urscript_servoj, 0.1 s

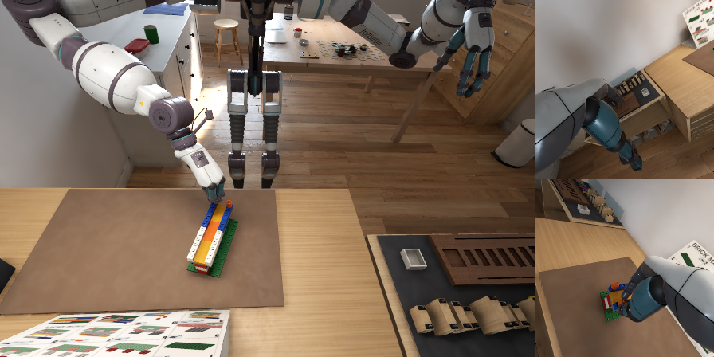R joints 97 54 -104 112 55 -42 39, 659 -147 134, -1 1 -100, 83 56 -1, 2, tips 21 43 153, 24 75 155, 9 55 83. L joints 9 60 45 127 71 -100 14, 455 544 412, 0 0 -100, -100 0 0, 119, tips 21 13 152, 30 -130 154, 6 -130 154. Torso joints 530. Base. Camera 1140 -51 748, -66 9 -74, 6 100 6
servoj([1.6958, 0.9469, -1.8068, 1.9583, 0.9595, -0.7276, 0.6821]) # right
rq_move(252) # right
set_thumb([0.021, 0.043, 0.153]) # right
set_index([0.024, 0.075, 0.155]) # right
set_middle([0.009, 0.055, 0.083]) # right
servoj([0.1504, 1.0396, 0.7816, 2.2170, 1.2372, -1.7511, 0.2405]) # left
rq_move(0) # left
set_thumb([0.021, 0.013, 0.152]) # left
set_index([0.030, -0.130, 0.154]) # left
set_middle([0.006, -0.130, 0.154]) # left
set_torso([0.530])
set_base([0.000, 0.000, 0.0000])

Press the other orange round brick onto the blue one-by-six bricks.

servoj([1.6936, 0.9469, -1.8069, 1.9562, 0.9593, -0.7240, 0.6809]) # right
rq_move(255) # right
set_thumb([0.021, 0.048, 0.152]) # right
set_index([0.025, 0.071, 0.154]) # right
set_middle([0.009, 0.054, 0.083]) # right
set_base([0.000, 0.000, 0.0001])
